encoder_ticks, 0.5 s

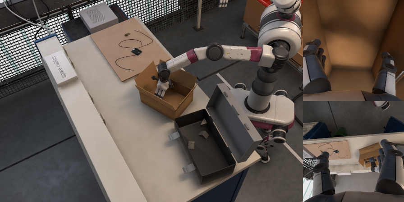R joints 146 45 65 106 -53 -79 -80, 459 -170 1336, 22 22 -95, -71 71 0, 126, tips 0 -75 145, 23 74 147, 0 74 147, -23 74 147. L joints 95 1 -36 37 40 -65 45, 675 366 949, 0 0 -100, -37 -93 0, 126, tips 0 82 141, 23 -84 141, 0 -83 141, -23 -82 142. Torso joints 307. Camera 310 1576 2525, 22 -57 -79, -96 -28 -7
3708,2560,2788,3255,1448,1151,1138,126,0,-75,145,23,74,147,0,74,147,-23,74,147,3126,2058,1636,2466,2507,1305,2557,126,0,82,141,23,-84,141,0,-83,141,-23,-82,142,307

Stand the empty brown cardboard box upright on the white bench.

3708,2561,2788,3256,1448,1151,1139,126,0,-75,145,23,74,147,0,74,147,-23,74,147,3198,2025,1668,2655,2540,1452,2462,126,0,82,142,23,-80,143,0,-80,144,-23,-80,144,307
